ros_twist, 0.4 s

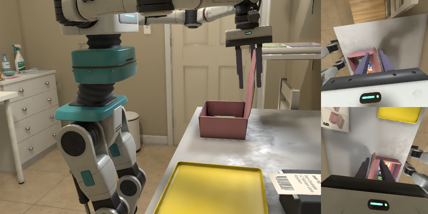R 574 -148 196, 8 0 -100, -100 2 -8, 40. L 579 143 195, 8 0 -100, 100 -2 8, 40. Base. Camera 508 -1043 361, -23 94 -26, 97 23 -4

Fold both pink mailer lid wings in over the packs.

right_twist: {linear: {x: -0.016, y: -0.002, z: -0.018}, angular: {x: 0.01, y: 0.07, z: 0.00}}
right_gripper: {position: 0.040}
left_twist: {linear: {x: -0.017, y: 0.000, z: -0.018}, angular: {x: 0.00, y: 0.08, z: 0.00}}
left_gripper: {position: 0.040}
cmd_vel: {linear: {x: 0.000, y: 0.000}, angular: {z: 0.000}}
